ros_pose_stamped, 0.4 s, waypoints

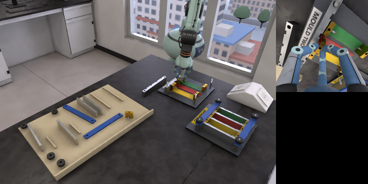R 253 -541 75, -6 1 -100, 100 4 -6, 8, tips 0 -19 147, 7 6 145, -6 6 145. Base. Camera 775 -1507 733, -54 61 -58, 75 66 0
pose: {position: {x: 0.2531, y: -0.5407, z: 0.0755}, orientation: {x: -0.693, y: -0.720, z: 0.019, w: 0.027}}
gripper: {position: 0.0081}
thumb: {thumb_x: 0.0000, thumb_y: -0.0186, thumb_z: 0.1471}
index: {index_x: 0.0068, index_y: 0.0060, index_z: 0.1447}
middle: {middle_x: -0.0060, middle_y: 0.0059, middle_z: 0.1451}
base: {forward: 0.0000, left: 0.0000, turn_left: 0.000}

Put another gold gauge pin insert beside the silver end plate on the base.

pose: {position: {x: 0.2497, y: -0.5407, z: 0.0738}, orientation: {x: -0.698, y: -0.715, z: 0.026, w: 0.038}}
gripper: {position: 0.0000}
thumb: {thumb_x: 0.0000, thumb_y: -0.0084, thumb_z: 0.1426}
index: {index_x: 0.0010, index_y: 0.0008, index_z: 0.1407}
middle: {middle_x: 0.0009, middle_y: -0.0003, middle_z: 0.1402}
base: {forward: -0.0001, left: 0.0000, turn_left: 0.000}
